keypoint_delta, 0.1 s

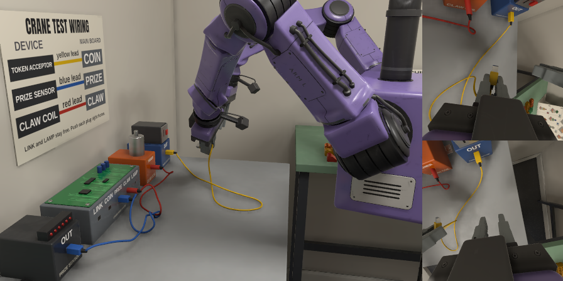R 25 285 1169, -17 98 3, 29 3 96, 26. L -9 314 1023, 0 78 62, 42 -57 71, 15. Base. Camera 433, 0 28 96, 100 0 0

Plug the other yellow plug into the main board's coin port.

R498499500503501502501500502 L481481460459533454473509470 B500500500
